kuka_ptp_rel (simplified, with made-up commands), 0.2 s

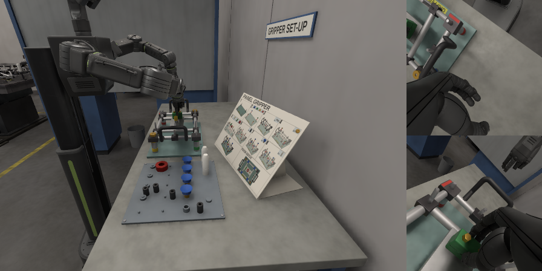R joints 75 30 -97 107 75 -42 -5, 430 34 120, 2 1 -100, 14 99 1, 19, tips 12 24 105, 19 55 105, 5 55 106, -9 36 47, -18 35 42. L joints 117 66 -130 118 81 -70 -54, 452 348 202, 29 66 -69, 9 70 71, 32, tips 12 -17 104, 20 -61 106, 5 -62 105, -8 -34 55, -18 -33 50. Torso joints 831. Base. Camera 357 -1027 477, 19 88 -43, 98 -21 -1

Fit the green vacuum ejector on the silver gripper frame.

R: PTP_REL {A1 -0.05, A2 -0.17, A3 0.02, A4 -0.22, A5 0.03, A6 0.01, A7 -0.07}
R: GRIP(3.9)
